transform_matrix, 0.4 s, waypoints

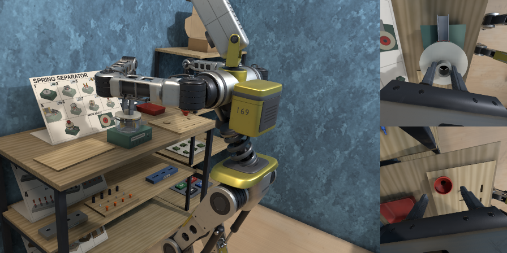R 565 -427 103, 0 0 -100, -100 -7 0, 79. L 498 75 148, 0 0 -100, -99 14 0, 34. Base. Camera -536 1004 573, 56 -76 -33, -79 -61 8
right matrix: 0.069 -0.998 -0.002 0.565 -0.998 -0.069 0.002 -0.427 -0.002 0.002 -1.000 0.103; gripper: 0.079
left matrix: -0.139 -0.990 0.000 0.498 -0.990 0.139 0.000 0.075 0.000 0.000 -1.000 0.148; gripper: 0.034
base: 0.000 0.000 0.000

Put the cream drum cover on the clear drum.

right matrix: 0.069 -0.998 -0.002 0.565 -0.998 -0.069 0.002 -0.427 -0.002 0.002 -1.000 0.104
left matrix: -0.137 -0.991 0.001 0.497 -0.991 0.137 0.005 0.075 -0.005 0.000 -1.000 0.140; gripper: 0.024
